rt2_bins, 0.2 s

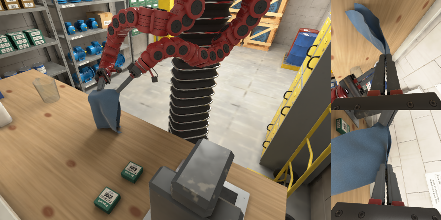R 225 -615 1146, 99 -11 -8, 5 -30 95, 3. L 271 -524 1165, 10 -74 -67, 87 -26 41, 3. Camera 976 -476 1583, -77 19 -62, 22 98 2

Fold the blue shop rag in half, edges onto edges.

0 137 126 130 123 130 138 243 134 128 128 121 101 131 245
